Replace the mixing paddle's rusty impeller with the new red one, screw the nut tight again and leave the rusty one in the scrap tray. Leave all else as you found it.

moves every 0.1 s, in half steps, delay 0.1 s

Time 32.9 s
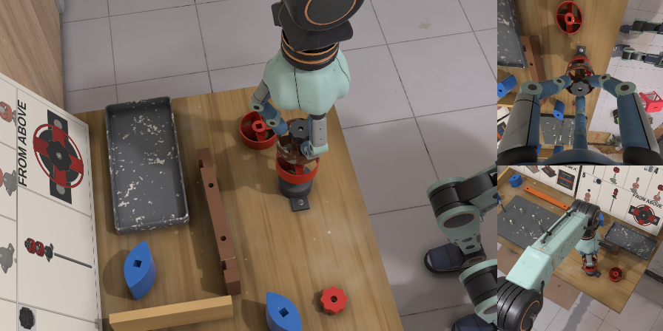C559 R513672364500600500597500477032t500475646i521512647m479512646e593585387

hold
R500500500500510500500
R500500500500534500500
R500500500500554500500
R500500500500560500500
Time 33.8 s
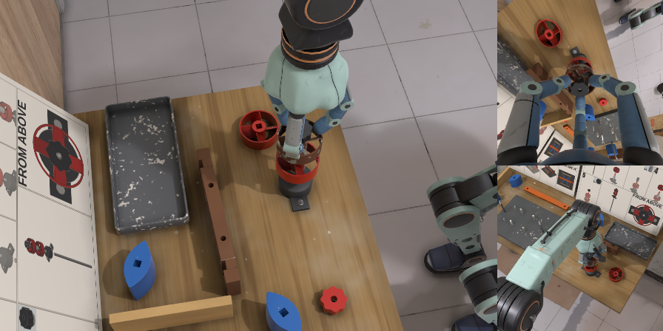C559 R514672364500600500565500424032t500475646i521512647m479512646e594585388

R500500500500562500500
R500500500500562500500
R500500500500562500500
R500500500500562500500
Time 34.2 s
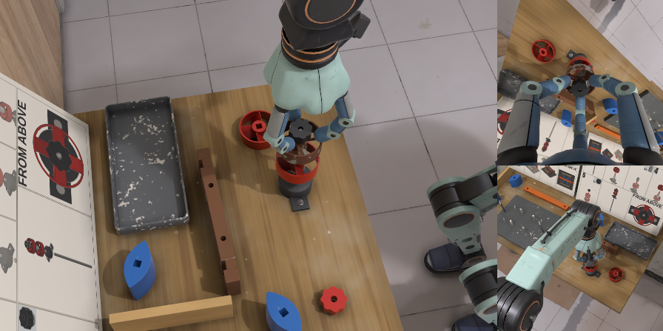C559 R514672364500600500524500403032t500475646i521512647m479512646e594585388

R498500500500562500500
R498500500500560500500
R500500500500560500500
R500500500500562500500
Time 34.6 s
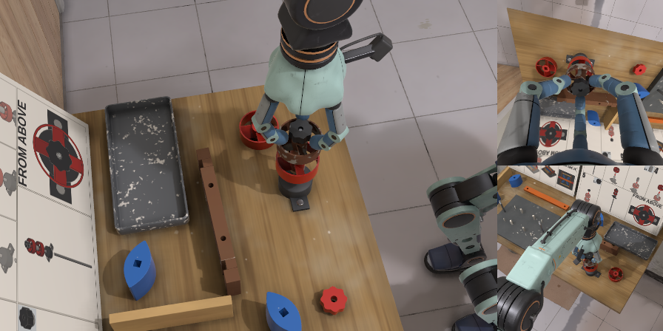C559 R513672364500600500478500402032t500475646i521512647m479512646e593585388

R500500498500562500500
R500500498500562500500
R500500500498560500500
R500500502498560500500
